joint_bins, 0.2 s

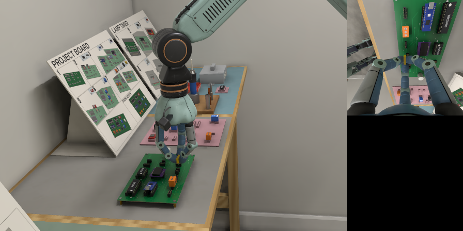R joints -16 28 91 -3 51 58, 502 152 910, 1 1 -100, 77 -64 1, 3, tips 0 -10 146, 8 4 146, -8 5 145. Torso joints 230. Camera 397 1049 1354, 11 -93 -36, -99 -9 -8

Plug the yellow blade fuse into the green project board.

124 134 121 128 130 127 0 128 129 128 128 127 128 128 128 128 128
